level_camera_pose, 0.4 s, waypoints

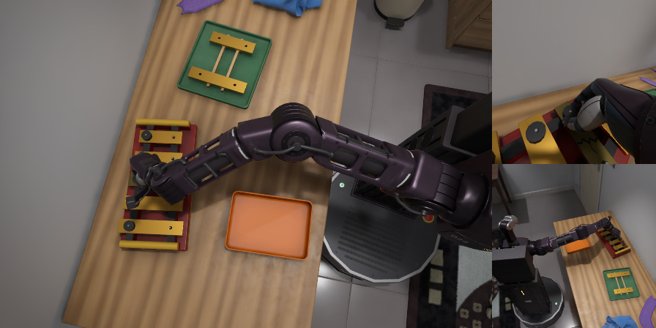R -278 808 171, -37 91 -20, -48 0 88, 10, tips 13 23 104, 12 56 105, 6 36 59, -8 34 53, -17 33 48. Base. Camera 892, -1 97 25, 100 1 0
R431702293463591480452500588010t500500500i500500500m500500500r500500500l500500500 B500500500

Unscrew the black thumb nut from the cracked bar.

R430702293496599490404499528000t500515496i502485495m500500496r500500498l500500497
